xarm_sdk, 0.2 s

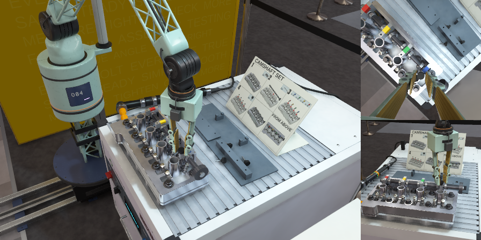R 856 199 198, 0 0 -100, 79 61 0, 33. Camera 1572 -217 995, -67 39 -63, 50 87 0
arm.set_servo_cartesian([855.7, 198.7, 197.9, -179.9, -0.1, 127.6])
arm.set_gripper_position(157)

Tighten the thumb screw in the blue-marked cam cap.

arm.set_servo_cartesian([855.5, 198.6, 198.2, -179.9, -0.1, 127.7])
